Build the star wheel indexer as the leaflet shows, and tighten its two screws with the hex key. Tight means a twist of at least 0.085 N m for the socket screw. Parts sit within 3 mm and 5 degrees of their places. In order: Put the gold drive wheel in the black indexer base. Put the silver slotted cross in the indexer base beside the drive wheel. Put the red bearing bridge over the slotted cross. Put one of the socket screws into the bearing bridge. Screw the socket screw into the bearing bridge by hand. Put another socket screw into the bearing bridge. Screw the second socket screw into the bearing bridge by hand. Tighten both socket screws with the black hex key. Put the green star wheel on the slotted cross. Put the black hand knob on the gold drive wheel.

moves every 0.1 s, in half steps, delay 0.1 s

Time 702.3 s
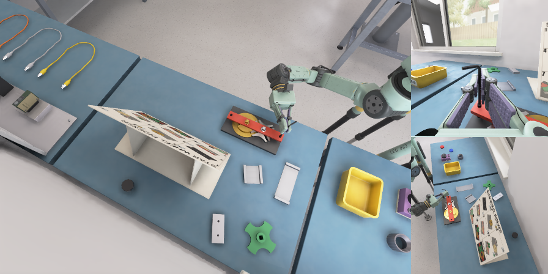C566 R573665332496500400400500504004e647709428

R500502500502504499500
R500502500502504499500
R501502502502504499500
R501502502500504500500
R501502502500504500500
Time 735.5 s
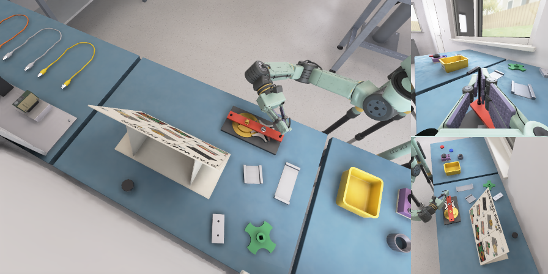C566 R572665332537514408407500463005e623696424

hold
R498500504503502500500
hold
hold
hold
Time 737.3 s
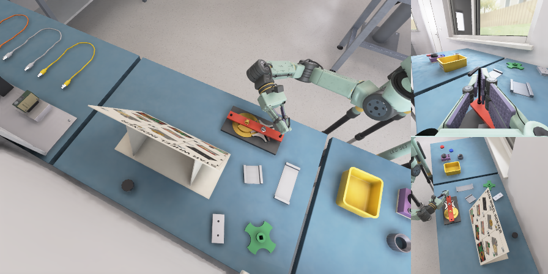C566 R572665332534516407406500466004e624695425

R500500500504504502500
R498500501506504501500
R500502503506504501500
R500502503504504502500
R500502503504504502500
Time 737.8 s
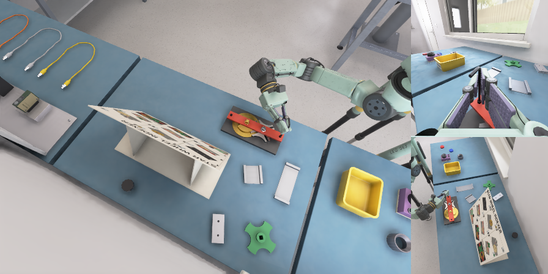C566 R572665332530519407405500469004e626694427

R500502503506504501500
R500502503506504501500
R500502503506504501500
R500502503506506501500
R500502503506506501500
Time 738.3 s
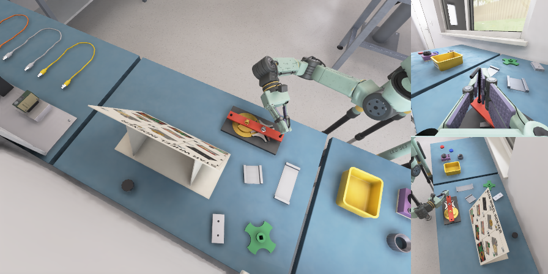C566 R572665332526522406404500473004e627693428

R500502503506504501500
R500502503506504501500
R500502503506504501500
R501502502506504501500
R501502502506504501500
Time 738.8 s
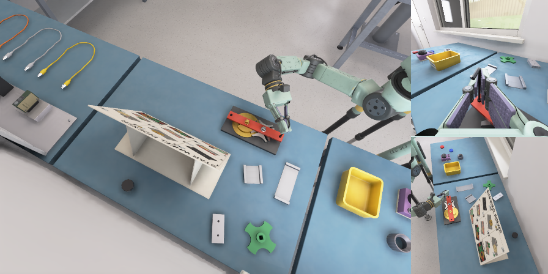C566 R572665332522525406403500478004e629692429

R500502503506504501500
R500500503506504501500
R501500504506504501500
R501500504506504501500
R501500502506504501500e506484510
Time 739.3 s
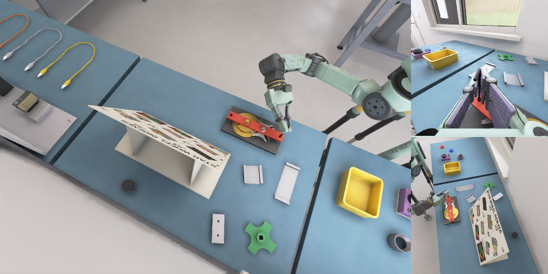C566 R573665332517528406402499482004e630690431

R501500502506504501500
R500500503506504501500
hold
R501500504504504499500
R501500504506504501500
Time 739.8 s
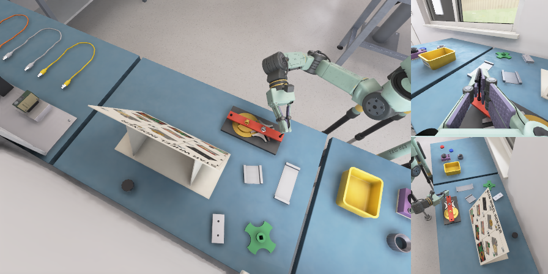C566 R573665331514531406401499485004e632688433

R501500504507504499500
R500500503507504499500
R503500503506504501500
R503500503506504501500
hold
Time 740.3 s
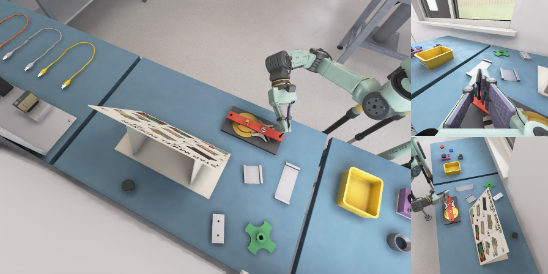C566 R573665332509535407401499490004e633686434

hold
hold
hold
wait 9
R501500504502502499500
R500500503502504499500
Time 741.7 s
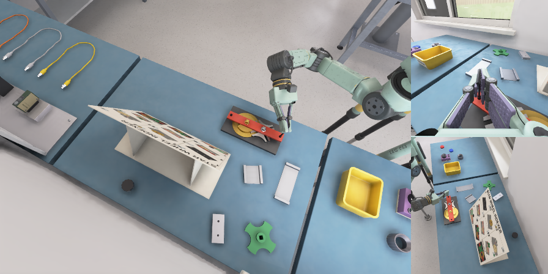C566 R573665332508535407400499491004e634686434

R500500503502506499500
R501500502502506499500
R501500502502506499500
R501500502502506499500
R501500502502506499500
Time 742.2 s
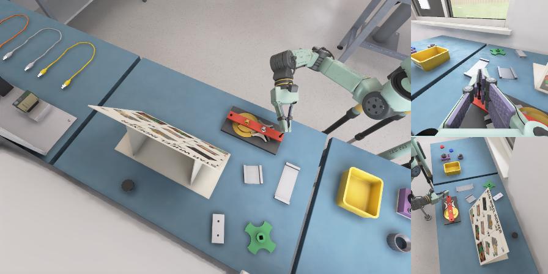C566 R573665332503536407400499497004e636686435

R501500502502506499500
R500500500502504499500
R500500500500504500500
R501500502500506500500
R501500502500506500500
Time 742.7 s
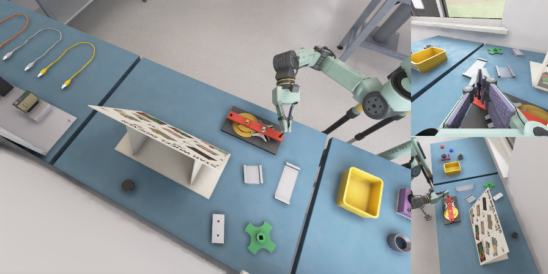C566 R573665332498536407400499502004e638686436

R500500500502506499500
R500500500502506499500
R501500502500506500500
R501500502500506500500
R501502502500506500500
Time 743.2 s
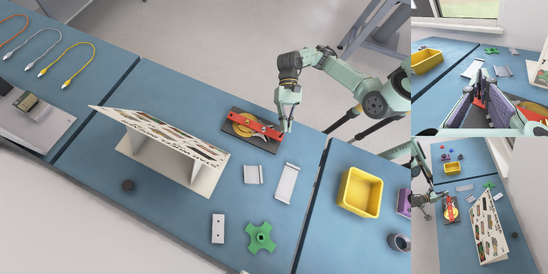C566 R573665332493536407400500507004e641685437

R501500502502506499500
R500502500502506499500
hold
R501502502500504500500
R501502502500506500500
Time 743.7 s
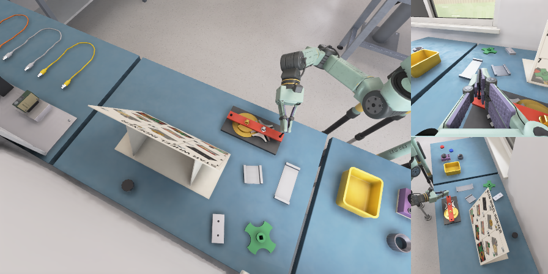C566 R573665332488535407401499512004e643685438

R501502502502506499500
R500502500502506499500
R500500500502506499500
R500500500502506499500
R501500502502506499500
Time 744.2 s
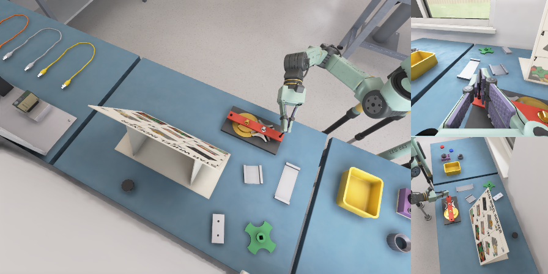C566 R573665332483536408402500518004e646684439

R501500502500506500500
R501500502500506500500
R500500500502506499500
R500500500502506499500
R501500502500506500500
